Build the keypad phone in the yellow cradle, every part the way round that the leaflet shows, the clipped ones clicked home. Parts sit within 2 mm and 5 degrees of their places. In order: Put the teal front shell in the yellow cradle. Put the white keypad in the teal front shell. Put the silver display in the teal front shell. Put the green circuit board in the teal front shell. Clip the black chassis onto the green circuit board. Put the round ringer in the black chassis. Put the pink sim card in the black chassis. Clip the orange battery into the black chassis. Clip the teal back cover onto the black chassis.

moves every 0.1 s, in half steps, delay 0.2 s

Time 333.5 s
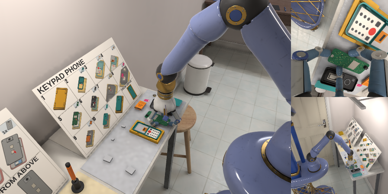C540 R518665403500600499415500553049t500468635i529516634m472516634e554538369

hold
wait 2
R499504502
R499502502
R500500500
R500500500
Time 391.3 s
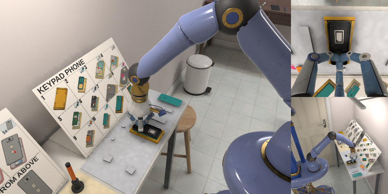C540 R495659391501600499415500447000t500493633i507504633m493504633e551541370

R500502500
R502504501
hold
Rt500505497i494496495m507496495
R500504500t500510493i487492489m514492489
Rt500515488i481488482m520489481
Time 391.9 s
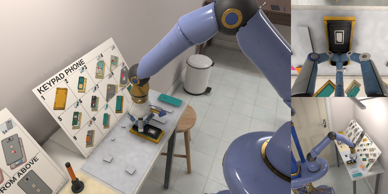C540 R495660391500600499415500447000t500493633i507504633m493504633e551541370

R500506500m519489482
Rt500513490
R500506500
R500508500
hold
R502510501
hold
R502512501
hold
R502514501
R502516501
R500500500500500500500
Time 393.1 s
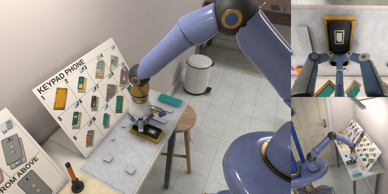C540 R495660391500600499415500447000t500494631i505504631m494503632e551542371

Ri483489484
hold
hold
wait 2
R503488509500498500500
R505478518500496500500m518490483
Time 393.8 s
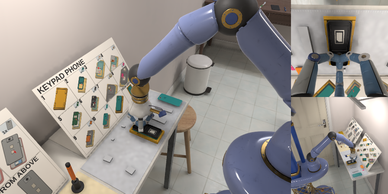C540 R495660391500600499415500447000t500494631i505504632m494503632e551542371

R504476528500494500500t500507494i489493489m512493489
R504482537500492500500t500496499i501500497m499500497
R504488543500492500500t500488501i510505500m490506500
R507490546500492500500t500488502i511506501m490506501
R507492548500490500500
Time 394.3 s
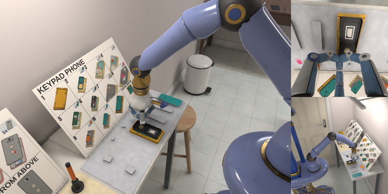C540 R497655399500600499418500442003t500490631i508505630m492504631e554541374

R506494550500490500500
R507496552501490498500
R507498552501490498500
R507500552502490501500
R507504554502492501500
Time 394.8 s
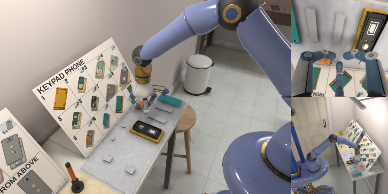C540 R498654413501600499424500435021t500481633i516510632m484509632e556544381

R505504554500492500500
R505506552500490500500
R506508550502490501500
R507512548502492501500
R506518543500492500500
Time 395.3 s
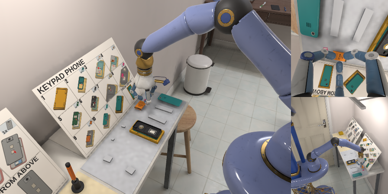C540 R500655428501600499431500428022t500481633i516510632m484509632e557550389

R504520537500492500500
R503524526500494500500
R501524517502494501500
R501516511
R501506502
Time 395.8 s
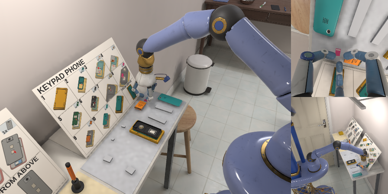C540 R501661436501600499435500424022t500481633i516510632m484509632e557557394

hold
hold
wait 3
R500500500500498500500
R498502499499496502500
R496506499499494502500
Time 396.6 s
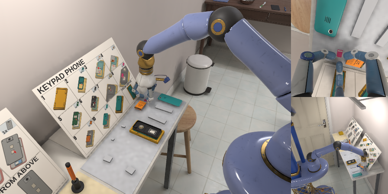C540 R501662437501600500436501423022t500481633i516510632m484509632e557558395

R496506501500494500500
R498506501500494500500
R498508499500492500500
R500508500500492500500
R500506500500494500500
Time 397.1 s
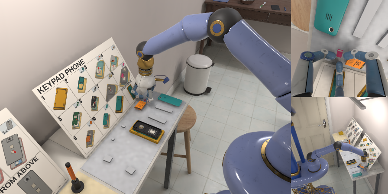C540 R501663437501600500440500420022t500481633i516510632m484509632e556559395

R500504500500496500500
hold
R500502500
hold
R502502501
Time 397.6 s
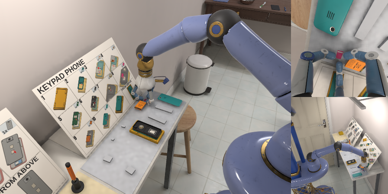C540 R501665437501600499444500417022t500481633i516510632m484509632e556560396

hold
R500502500
hold
hold
R500500500
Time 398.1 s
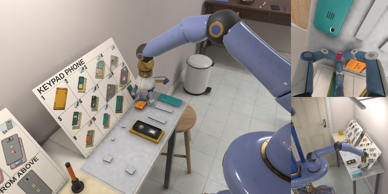C540 R501665437501600500444500417022t500481633i516510632m484509632e556560396

R500502500
hold
R500502500
hold
R500504500m499500500
hold
R500500500500500500500
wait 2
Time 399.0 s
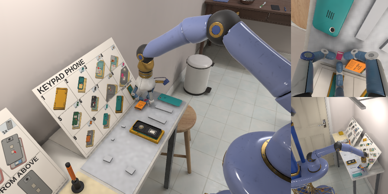C540 R501666437500600500444500417022t500481633i516510632m484509632e556560396

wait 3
Rm499501500
R500502500498500499500t500499500m499501501
hold
hold
R501502498t500503500i498498500m502499500
Rt500505500i496498500m504498500
Ri496498500
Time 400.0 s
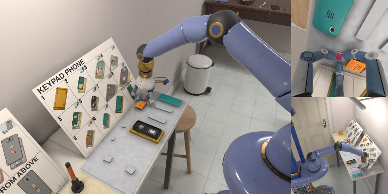C540 R501666437500600499444499417022t500481632i516509632m483510633e556561396

R500504500t500504500i496498500m504498500
R500504500t500499500i501500500m504497500
Rm504497500
R500502500t500501499i498498499m501499499
Rt500503499i496497498m502499498
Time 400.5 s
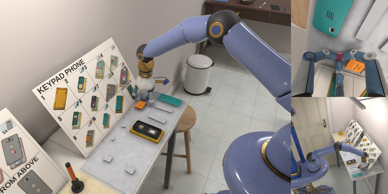C540 R501666437500600499444499417014t500484632i515509632m489506632e556561396

hold
R500502500
R500504500
hold
R500502500
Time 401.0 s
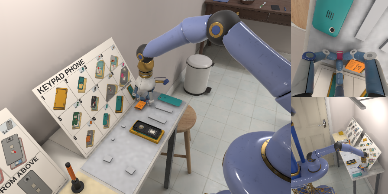C540 R501666437500600499444499417013t500484632i514509632m491505631e556561396

hold
hold
R500498500
R500494500
R500492500
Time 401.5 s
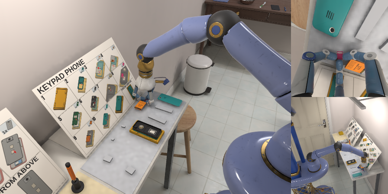C540 R501666437501600499444499417012t500484632i513509632m491505631e556561396

R500492500
R500494500
hold
hold
hold
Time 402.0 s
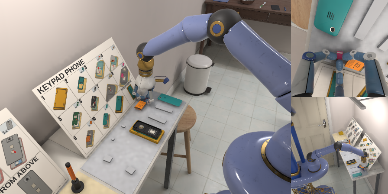C540 R501664437500600499444499417012t500484633i513509632m491505631e557560396

hold
R501490498500502500500t500503498i498495498
R501480496500504500500
R503478490500504500500
R502480486500504500500
R503480482500504500500
R505484476500504500500
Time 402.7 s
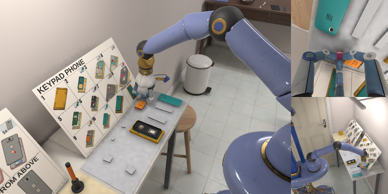C540 R501661435500600499442499419012t500484633i514509633m491505631e558556394

R504488472500504500500
R502490471499506498500
R503490470499506498500
R503490468500506500500
R506492466500506500500
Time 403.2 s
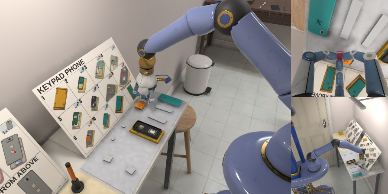C540 R502657428501600499438500421012t500484633i514509633m491505631e558550390

R506494464500506500500
R505494464500506500500
R505494464498504499500
R503496463498504499500
R503496463500506500500
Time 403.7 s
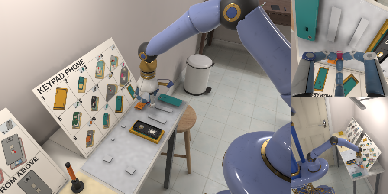C540 R503655419500600500434500425012t500484633i514509633m491505631e559544385

R503496461500506500500
R503496461498506499500
R501498463499506498500
R500498465501506498500
R503500463500506500500
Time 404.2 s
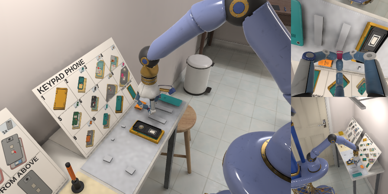C540 R504654408500600499430500429012t500484633i514509633m491505631e559539379

R505500464500506500500
R502500465500506500500
R501500467498506499500
R503502468498506499500
R503504470500504500500
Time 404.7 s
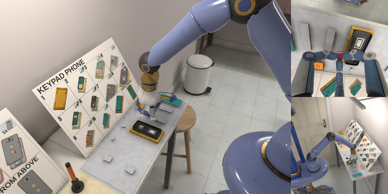C540 R504654398501600500426500433012t500484633i514509633m491505631e559536374

R503504470500504500500
R503502470500504500500
R502504473500504500500
R501506475500504500500
R502508478498504499500
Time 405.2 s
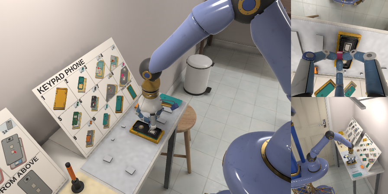C540 R505655390501600500423500436012t500484633i514509633m491505631e558535370

R503508482500504500500
R503506490
Ri499495499
hold
hold
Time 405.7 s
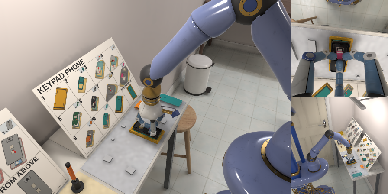C540 R505657386501600500421500439012t500484633i514509633m491505631e557534368

Ri497496497
hold
hold
R500502500500504500500
R500504500500508500500
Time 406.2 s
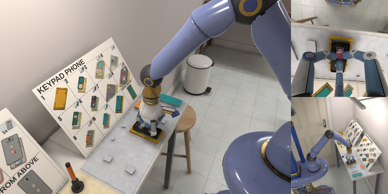C540 R505657386501600500421500439013t500484633i515508634m491505631e557534368

R498506501500510500500
R498506501500512500500i495497496
R499506502498514499500
R499506502498512499500
R499506502500508500500
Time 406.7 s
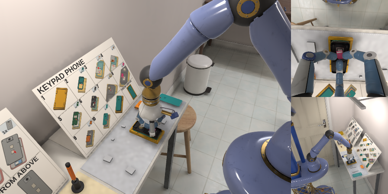C540 R505658386501600499416500446013t500484633i515509633m491505631e556535368

R500504500
R501502498
R500502500
R498502499
R498502499
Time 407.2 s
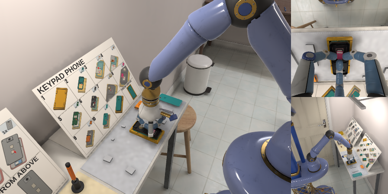C540 R505660386501600499413500450012t500484633i514509633m491505631e555536368

R500502500
Ri498495498
R500502500
hold
R500500500
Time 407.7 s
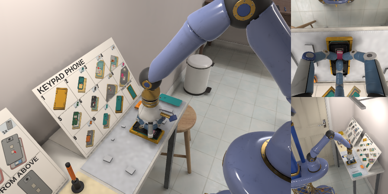C540 R505660386501600499413500450012t500484633i514509632m491505631e555536368

hold
hold
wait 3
R502500499499498502500
R502500499501494502500
hold
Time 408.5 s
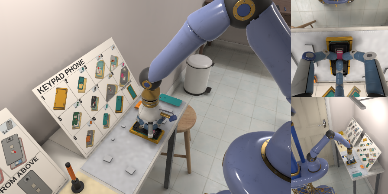C540 R505660386501600499413500450012t500484633i514509632m491505631e555536369

hold
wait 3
Rt500502499i499498499
R500498500t500501500i499500500
Rt500499500i501501500m499501500
Rt500498500i502501500m498501500
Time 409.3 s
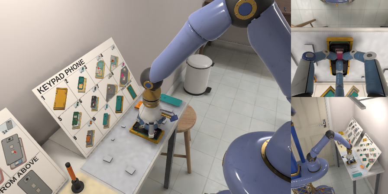C540 R505660386500600499415500448012t500484633i514509633m491505631e555536368

Rt500497500i503501500m497502500
Ri502500500m494503501
hold
hold
R500498500
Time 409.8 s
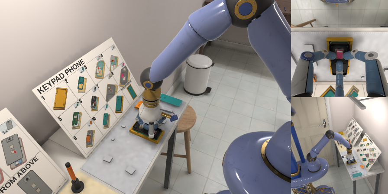C540 R505660386500600500415500448020t500481633i516510633m486508631e555536368

R500496500
R502494501m499501501
R502494501
R500492500
R498492499
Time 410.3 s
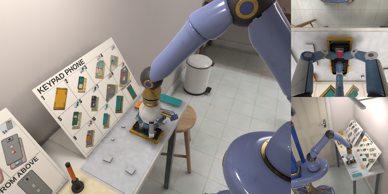C540 R505659386500600500415500448021t500481633i516509633m484509632e556535368

R500492500
R500494500
R500496500
hold
R500498500
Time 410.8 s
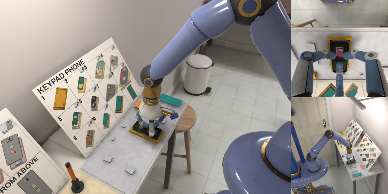C540 R505657386500600500415500448022t500481633i516509633m484509632e557534368

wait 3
R505500497t500495500i505503500m495503500
R511498493t500489500i510505500m490506500
R515498492t500488501i510506500m490506500
R515498490
R517498492499500498500t500497500
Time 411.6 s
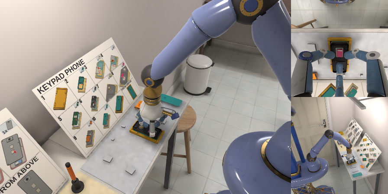C540 R506657385500600500415499448036t500474633i522513633m478513632e558533367

R519498491
R517500491t500500499
R516502488
R514506489
R512508493
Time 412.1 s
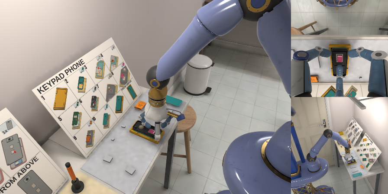C540 R511657382501600499415500448047t500468633i527516633m473516633e560531366

R509510497
R504512499
R502508501
hold
hold
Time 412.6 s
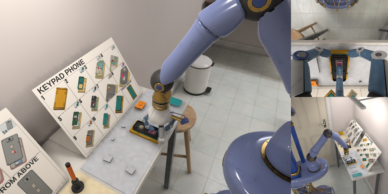C540 R513660381501600499415500448047t500468633i527516633m473516633e559532366

hold
hold
R500502500
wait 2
R500502500
hold
R500502500
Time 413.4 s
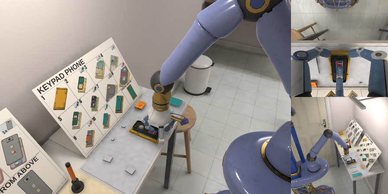C540 R513660381501600499415500448047t500468633i527516633m473516633e559532366

hold
R502502501
hold
R500502500
hold
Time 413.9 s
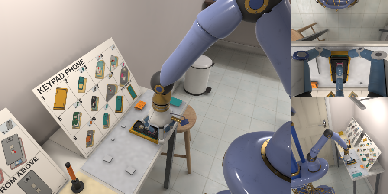C540 R514661381501600499415500448047t500468633i527516633m473516633e559532366

R500502500
hold
R500500500
Rm499500501
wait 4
Rm498501501
hold
R502500501
hold
R502502499
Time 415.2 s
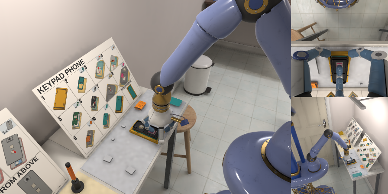C540 R514661381501600499415500448047t500468633i527516633m473516632e559532366

hold
R502500499
hold
R502502501m500500501
R502502501
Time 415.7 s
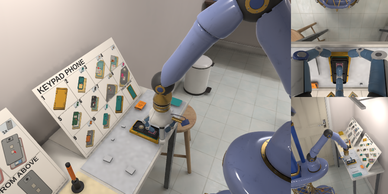C540 R514661381500600499415500448048t500469633i527516633m472516632e559532366

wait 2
R500492500500498500500
R500486500
R498482501500498500500m501500500
R491480503500496500500
R485484508
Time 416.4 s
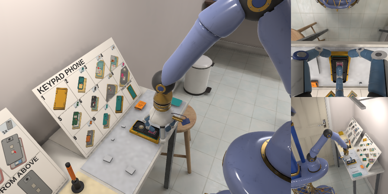C540 R514659381500600499415500447048t500469633i527516633m472516633e560531366

R482492511500498500500
R480498511500496500500
R480498511
R481498513500498500500
R486498512500498500500
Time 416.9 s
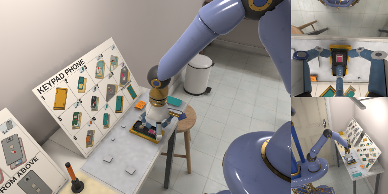C540 R510656383500600499417500444047t500469633i527516633m473516633e560532367

R492500506
R498498501
R500498500500500500500
hold
R500500500
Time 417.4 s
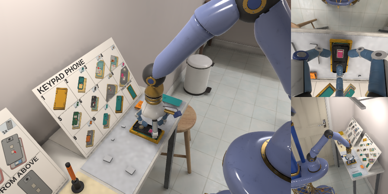C540 R507656385501600499418500443047t500469633i527516633m473516633e559533368

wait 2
R503500497t500496505i506503507m495503507
R508500494500502500500t500494507
R512502493500504500500m496502505
R512502493500504500500
R511504491500504500500t500496502
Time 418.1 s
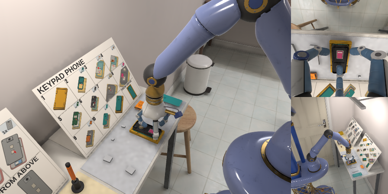C540 R509656384501600499417500445059t500463639i533519639m468519640e559532367

R511506491500504500500t500499500
R509508492500504500500t500500499
R506508495t500501499
hold
hold
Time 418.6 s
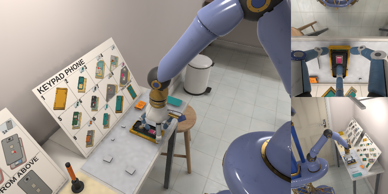C540 R511658382500600499415500447060t500462639i533519640m467519640e559532366

hold
R500500500
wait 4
R502502501
hold
R502502501
R502502501
hold
R499502502
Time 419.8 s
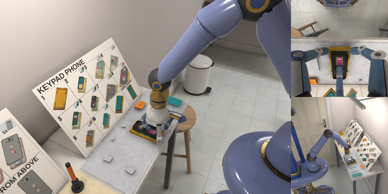C540 R512659382500600499415500447060t500462639i533519640m467519640e559532366

R499504502
hold
R500498500m499500500
hold
R500500500
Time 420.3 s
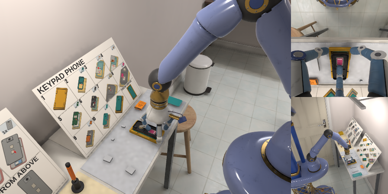C540 R512659383500600499415500447060t500462639i533519640m468519640e559532367

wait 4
R501500498
R502500499
R502500499
R502500499
hold
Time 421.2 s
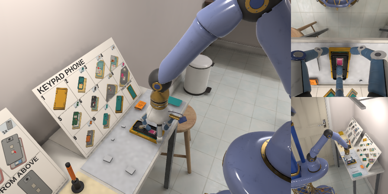C540 R512659382500600499415500447060t500462639i533519640m467519639e559532367

R502502499
hold
hold
R502500499
hold
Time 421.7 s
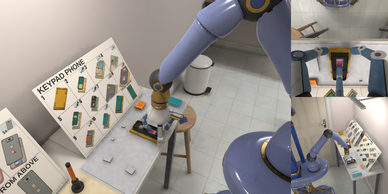C540 R512659382500600499415500447060t500462639i533519640m467519639e559532366

R502502499
Rm500500501
hold
Rm501500501
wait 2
R500494500
R500488500
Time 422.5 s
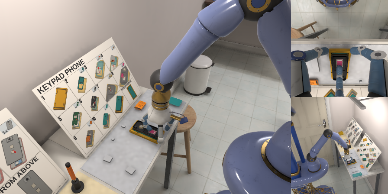C540 R513659382500600500415500447060t500462639i533519640m467519639e559532366

R495484503500498500500
R492484506500496500500
R489488509
R489492509501498498500
R493496504
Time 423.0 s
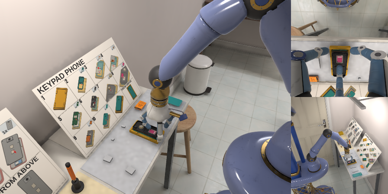C540 R511656383500600499416500446060t500462639i533519640m468519640e561531366

R498498501500498500500
hold
hold
hold
hold
